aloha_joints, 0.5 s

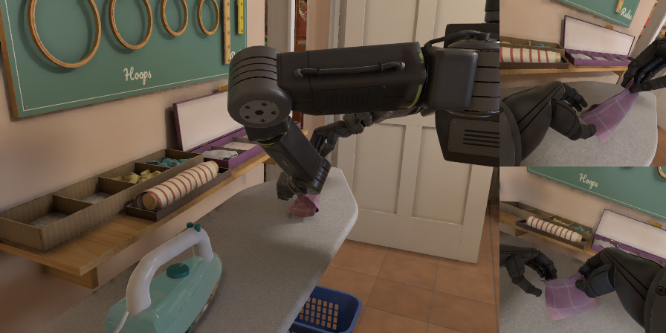R joints 45 58 -70 141 16 -66 94, 422 -96 1047, 16 42 -89, 99 -4 16, 0, tips 12 37 103, 18 49 106, 3 48 105, -10 43 102, -23 44 92. L joints 91 30 -137 118 153 39 4, 432 -25 987, -7 -78 -62, -100 9 0, 34, tips 13 -16 104, 18 -62 105, 3 -63 105, -11 -62 103, -23 -64 92. Torso joints 838. Base. Camera 37 911 1366, 48 -82 -30, -87 -50 0
[1.593, 0.518, -2.387, 2.057, 2.678, 0.673, 0.064, 0.42, 0.013, -0.016, 0.104, 0.018, -0.062, 0.105, 0.003, -0.063, 0.105, -0.011, -0.062, 0.103, -0.023, -0.064, 0.092, 0.777, 1.011, -1.220, 2.455, 0.279, -1.148, 1.644, 0.00, 0.012, 0.037, 0.103, 0.018, 0.049, 0.106, 0.003, 0.048, 0.105, -0.010, 0.043, 0.102, -0.023, 0.044, 0.092, 0.838, 0.000, 0.000, 0.000]

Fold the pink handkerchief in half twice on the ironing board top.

[1.588, 0.501, -2.382, 2.049, 2.690, 0.680, 0.062, 0.15, 0.013, -0.026, 0.104, 0.017, -0.051, 0.105, 0.003, -0.052, 0.105, -0.011, -0.049, 0.102, -0.023, -0.052, 0.092, 0.778, 1.011, -1.220, 2.455, 0.280, -1.148, 1.644, 0.00, 0.014, 0.050, 0.097, 0.017, 0.038, 0.101, 0.004, 0.044, 0.102, -0.010, 0.043, 0.102, -0.023, 0.045, 0.092, 0.838, 0.000, 0.000, 0.000]
